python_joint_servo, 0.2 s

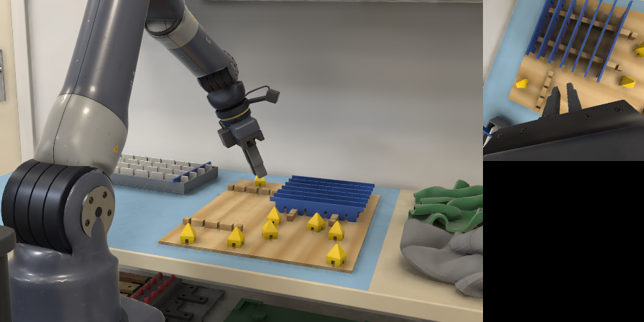R joints 4 34 83 -24 48 62, 580 -106 873, 26 -33 -91, -79 -61 0, 16. Torso joints 382. Base. Camera -534 -448 1171, 92 31 -23, 33 -94 2
arm.servo_j([0.071, 0.590, 1.454, -0.424, 0.846, 1.084])
arm.gripper.move(0.016)
torso.move(0.382)
base.move(0.000, 0.000, 0.000)

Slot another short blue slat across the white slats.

arm.servo_j([0.113, 0.586, 1.458, -0.456, 0.879, 1.184])
